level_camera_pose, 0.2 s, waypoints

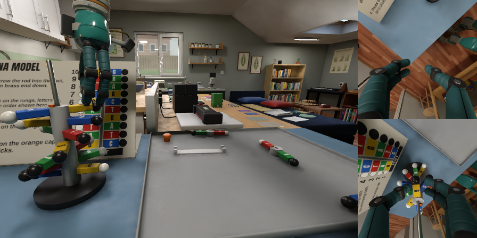R -174 38 309, -9 99 -14, 68 -4 -73, 28, tips 0 -23 145, 12 22 147, -12 22 147. L -449 -74 100, 0 100 -1, 75 0 -66, 30, tips 0 24 145, 12 -23 147, -12 -23 147. Base. Head -24 15. Camera 217, 0 26 97, 100 0 0
R457509327491599486568496427028t500500500i500500500m500500500 L388482275500600499575500434030t500500500i500500500m500500500 B500500500 E500500

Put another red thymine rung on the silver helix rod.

R468507331489599489556497417030t500499500i500501500m500501500 Li500499500
